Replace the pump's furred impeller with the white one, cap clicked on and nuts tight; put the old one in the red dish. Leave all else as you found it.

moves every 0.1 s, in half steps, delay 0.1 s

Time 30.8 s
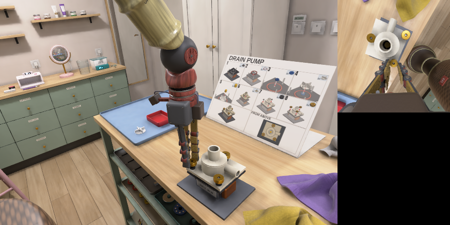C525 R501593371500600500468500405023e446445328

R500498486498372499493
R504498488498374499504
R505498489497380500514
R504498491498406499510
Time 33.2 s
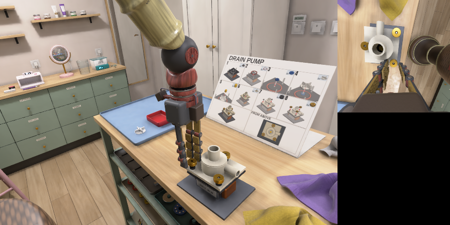C525 R502593372500600500439500420029e446445329

R498496486500374500500
R499496484498374499492
R500496486498374499500
R503496485498372499500
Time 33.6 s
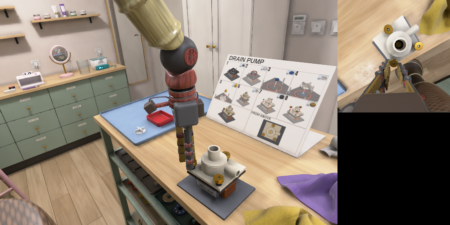C525 R501593370500600500522500403023e445445328

R506496487498378499515
R504496491498406499509
R503496492498448499500
R498496499498522499500
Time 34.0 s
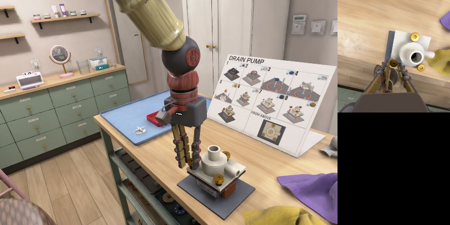C525 R502593368500600501582501443023e446444327

R494496501500586500500
R494496505500620500500
R495498507500626500500
R498498510502628501500
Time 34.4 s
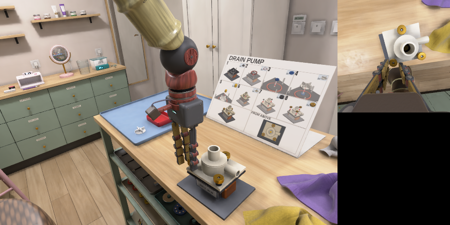C525 R501593369500600500539500408032e445444327

R499498509502628501500
R501496508502628501500
R503496507502622501486
R502496504502594501500
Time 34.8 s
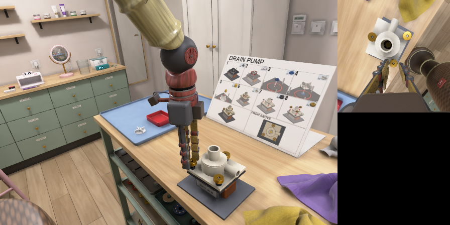C525 R502593371500600500452500412032e446445328

R502498501500550500500
R498498496500478500500
R496496492500414500500
R495496487500380500500
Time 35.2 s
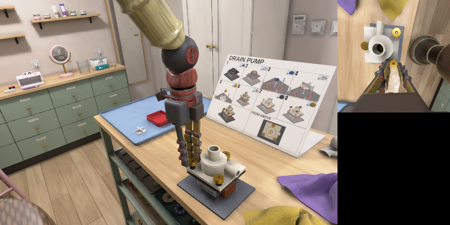C525 R502593372500600500433500426023e446445329

R496496485498374499500
R498496486498374499493
R500496486498372499504
R504496488498372499500
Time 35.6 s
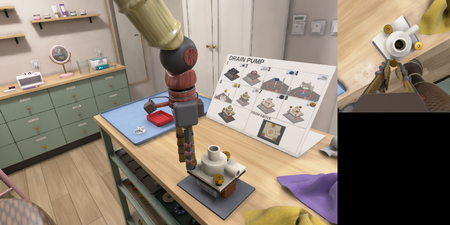C525 R501593370500600500511500401022e445445328

R505496489498378499515
R504496491498408499510
R502496494498448499500
R498496499498520499500
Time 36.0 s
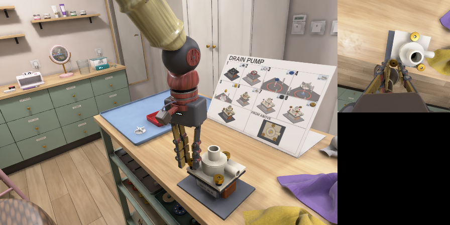C525 R502593368500600500582500443026e446445327

R495496504500584500500
R493498507500620500500
R494498508502628501500
R497498508502628501500
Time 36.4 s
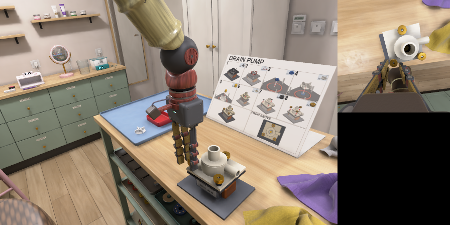C525 R501593369500600499539499408032e445445327

R500496507503628500500
R501496508500628500500
R503496507502622501486
R504498505502592501500
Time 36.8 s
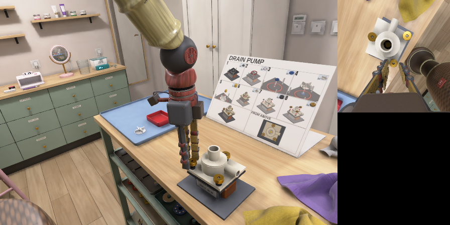C525 R501593371500600499452500412032e445445328

R503498500500550500500
R498496496500480500500
R494496491501416498500
R494496488500380500500
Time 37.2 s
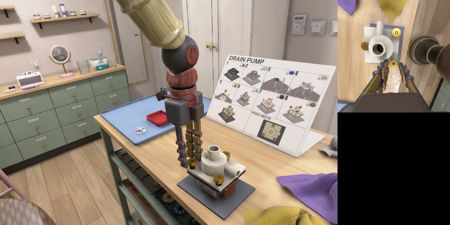C525 R502593372500600499433500426032e446445329

R496496488498374499500
R498496486498372499491
R500498486498372499500
R503498485497372500500
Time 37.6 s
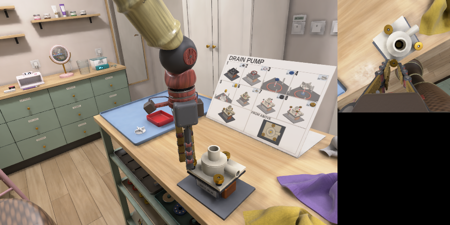C525 R501593370501600500523500403023e445445328

R506498487497380500514
R504498491498408499509
R503498492498448499500
R498498499498520499500
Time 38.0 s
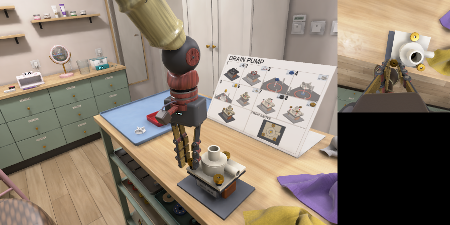C525 R502593368500600501582501443023e446445327

R494496501500586500500
R493496507500620500500
R494496508500628500500
R499498509502628501500
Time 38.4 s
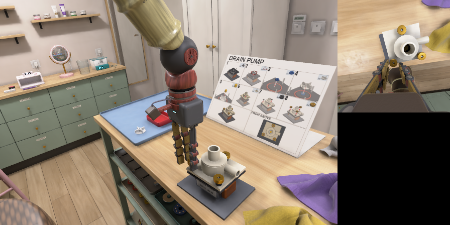C525 R501593369500600500539500408032e445444327

R500496507502628501500
R503496507502626501500
R503496507502620501486
R502498504502594501500
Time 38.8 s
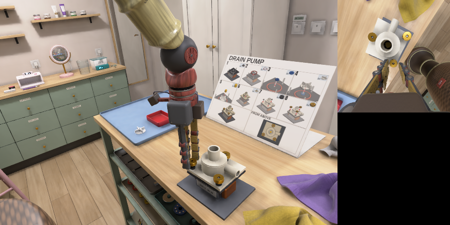C525 R502593371500600500453500412032e445445328

R502498501500552500500
R498496496500478500500
R496496492500414500500
R494496488500380500500
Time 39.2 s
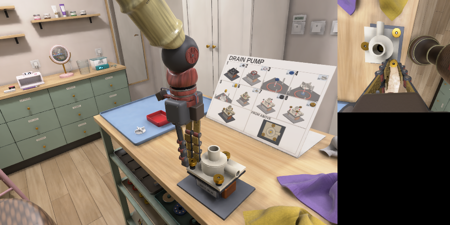C525 R502593371500600500439500421023e446445329

R495496487498374499500
R498496486498374499493
R500496486498372499504
R502496487498372499500
